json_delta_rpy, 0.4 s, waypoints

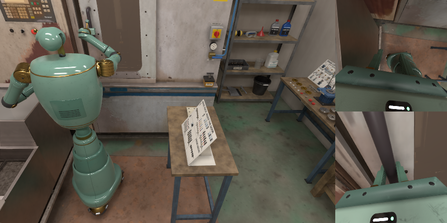R 634 -132 1471, 98 -20 -8, -20 -98 0, 27. L 321 185 1037, 32 -10 -94, -31 -95 -1, 46. Base. Camera -1281 -349 1991, 77 -20 -61, -22 -97 3

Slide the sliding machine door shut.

{"right": {"position": {"x": -0.6, "y": 23.2, "z": 0.5}, "rotation": {"roll": 0.2, "pitch": 0.0, "yaw": 1.4}, "grip": 0.15}, "left": {"position": {"x": -0.2, "y": 3.8, "z": -0.5}, "rotation": {"roll": -0.2, "pitch": 0.0, "yaw": 0.0}}, "base": {"forward": 0.0, "left": -0.2, "turn_left": 0.0}}
